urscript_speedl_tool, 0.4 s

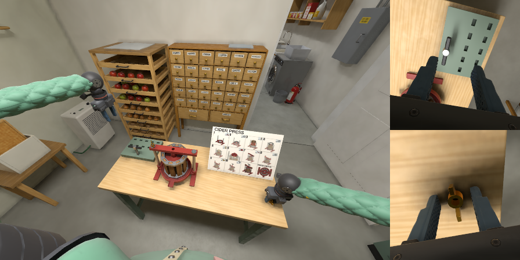R 430 788 279, 0 100 0, 100 0 -8, 41. L -490 452 617, 0 100 0, 18 0 98, 45. Camera 803, 0 67 74, 100 0 0

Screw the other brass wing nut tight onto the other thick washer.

speedl(in_tool([0.000, 0.001, 0.000, 0.00, 0.00, 0.00]), a=5) # right
rq_move(254) # right
speedl(in_tool([0.000, 0.000, 0.000, 0.00, 0.00, 0.00]), a=5) # left
rq_move(151) # left
